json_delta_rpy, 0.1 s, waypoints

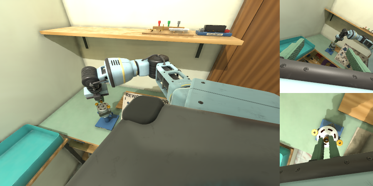R 508 -353 217, 25 -22 -94, -67 -74 0, 14. L 274 349 470, 62 -78 -7, -75 -62 21, 110. Base. Head -61 39. Camera 83 -75 633, 38 -68 -63, -87 -49 0

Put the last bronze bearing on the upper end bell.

{"right": {"position": {"x": 1.0, "y": 0.4, "z": -8.3}, "rotation": {"roll": 0.2, "pitch": -0.2, "yaw": 0.7}, "grip": 0.07}, "left": {"position": {"x": -0.1, "y": 0.0, "z": 0.2}, "rotation": {"roll": 0.3, "pitch": 0.0, "yaw": 0.1}}, "base": {"forward": 0.1, "left": 0.0, "turn_left": 0.0}, "head": {"pan": 0.6, "tilt": 0.0}}
